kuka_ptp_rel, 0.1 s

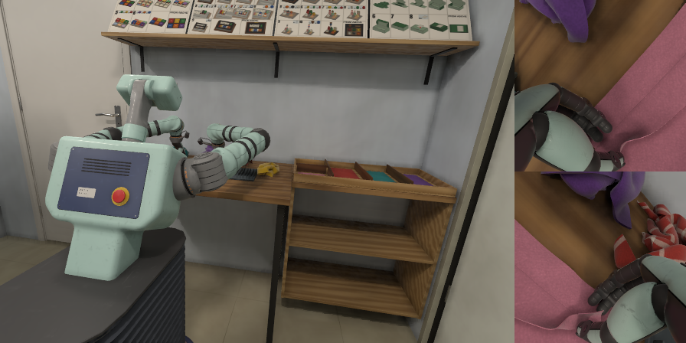R joints 120 54 -83 86 107 -90 90, 678 -105 817, -19 1 -98, 98 -3 -19, 18, tips 13 24 105, 18 55 105, 4 54 105. L joints 112 44 -64 68 124 -118 86, 662 100 823, -49 1 -87, -87 3 49, 21, tips 12 -23 104, 18 -56 105, 4 -56 105. Torso joints 54. Base. Camera -534 -474 1158, 95 13 -27, 15 -99 6

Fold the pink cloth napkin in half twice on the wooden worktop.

R: GRIP(18.3)
L: GRIP(21.0)
